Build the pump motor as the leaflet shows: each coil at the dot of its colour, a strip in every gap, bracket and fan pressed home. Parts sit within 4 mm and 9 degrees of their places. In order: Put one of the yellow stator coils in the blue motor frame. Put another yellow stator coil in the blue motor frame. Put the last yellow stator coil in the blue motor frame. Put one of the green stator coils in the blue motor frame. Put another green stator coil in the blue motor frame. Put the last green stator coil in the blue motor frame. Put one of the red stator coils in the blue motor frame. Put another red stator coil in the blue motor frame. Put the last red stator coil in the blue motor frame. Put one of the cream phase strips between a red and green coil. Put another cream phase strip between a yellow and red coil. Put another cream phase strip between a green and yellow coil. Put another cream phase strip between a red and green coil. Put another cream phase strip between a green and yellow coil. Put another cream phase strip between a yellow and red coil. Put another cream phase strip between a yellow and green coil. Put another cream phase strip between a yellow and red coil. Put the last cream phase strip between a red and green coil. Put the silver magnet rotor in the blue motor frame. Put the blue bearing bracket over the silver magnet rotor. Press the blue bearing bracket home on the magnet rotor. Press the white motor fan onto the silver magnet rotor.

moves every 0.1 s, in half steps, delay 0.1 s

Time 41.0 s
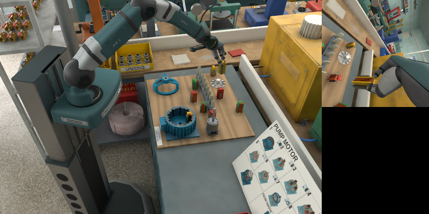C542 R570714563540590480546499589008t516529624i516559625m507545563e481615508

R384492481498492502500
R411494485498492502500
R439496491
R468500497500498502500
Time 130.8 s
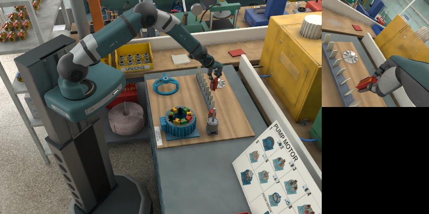C542 R562737555504600496587499549007t516531624i516562625m506545562e482625514

R403482411498506502500
R403486411498508502500
R403486411498508502500
R403486409498510502500
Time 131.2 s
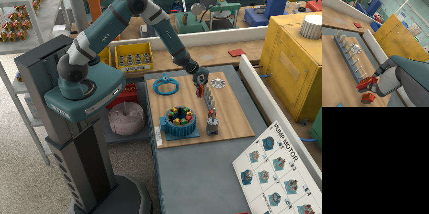C542 R541733537503600496589499545007t516531624i516562625m506545562e474607506

R403488409500512502500
R405490411500512502500
R407492413498512502500
R413502419498512502500
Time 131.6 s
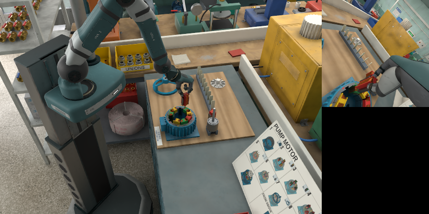C542 R521730518503600496593499537007t516531624i516562625m506545562e466596498

R426512428498512502500
R450526450498510502500
R476534474
R491524489
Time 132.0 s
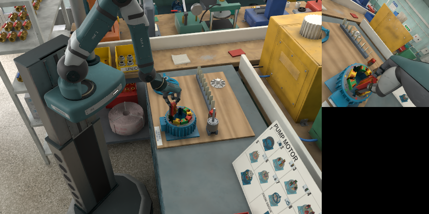C542 R507733506502600495595500531007t516531624i516562625m506545562e464594493

hold
hold
hold
R500510496502502496500
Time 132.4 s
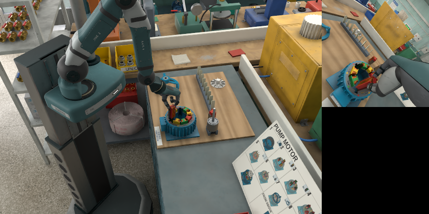C542 R506736505501600495595500530007t516531624i516562625m506545562e467596493

R500520494504504494500
R498526496
R498526498
R498526500
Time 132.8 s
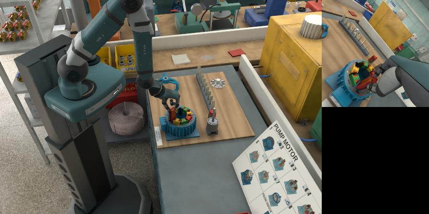C542 R506740504504600496596497528007t516531624i516562625m506545562e471600493

R500520500
R500510500
R500502498
hold
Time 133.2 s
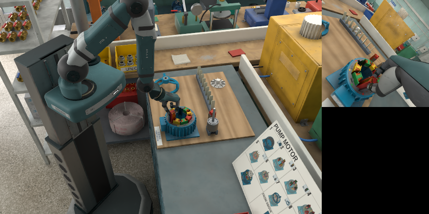C542 R506744504504600496596497528007t516531624i516562625m506545562e475604494

hold
R498522502498498498500
R498546502498496498500
R500552502498496498500
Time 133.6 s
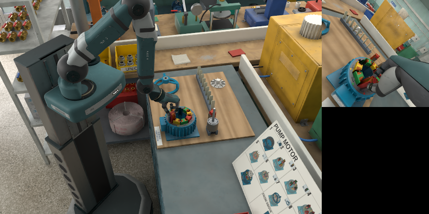C542 R506747504505600496596497529007t516531624i516562625m506545562e477606495

R500542502498496500500t502525490i504473488
R498524500t500509498i501491497
Rt499499500i500501500
Rt499497500i500503500
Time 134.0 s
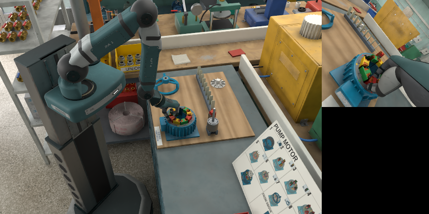C542 R506755505505600495595497531009t517530624i516563625m506545562e483615496

Rt499495500i500504500
Rt499494500i499506500m500499505
R500500500t499496500m500498507
Ri499502500m500499508
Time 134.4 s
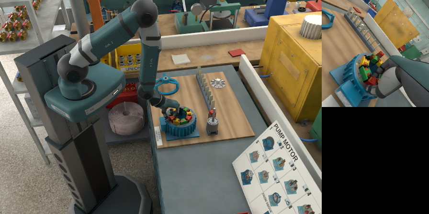C542 R506755505505600495595497531017t515525624i516568625m506545565e483615496

Rm500500506
Rm500500502
Rm500500502
Rm500500502
hold
Rm500500502
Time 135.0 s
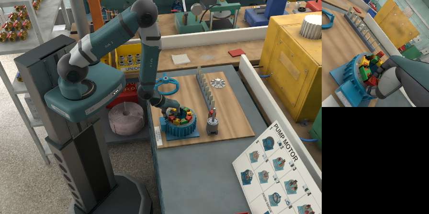C542 R506755505505600495595497531018t515524624i515570625m507544573e483615496

hold
R500484500
R500466500
R509452509498498504500
R524444524497494512500
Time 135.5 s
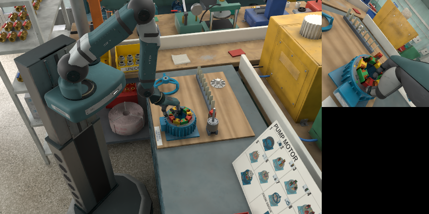C542 R506750505505600494595497532018t515524624i515569625m507543574e480611496

R540436543494492525500
R553430556491490533500
R555430562489488533500
R551434558490490531500
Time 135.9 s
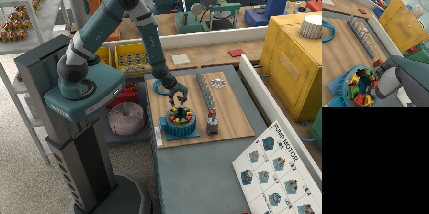C542 R515736514487599489591516537018t515524624i515569625m507543574e469598496

R540448547492492525500
R527462534493494519500
R514480519497498510500
R505492510498500504500
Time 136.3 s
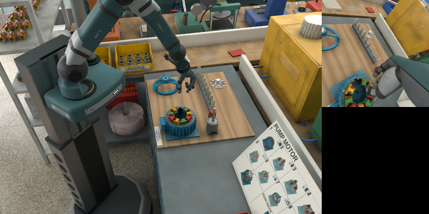C542 R522726523472594482585533541018t515524624i515569625m507543574e465596499

R500500502
hold
hold
hold
B498500498
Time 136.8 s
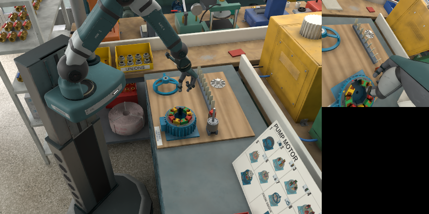C542 R522726523471594482585534541018t515524624i515569625m507543574e465596499

B491500490
B478500476
B463501461
B452502448
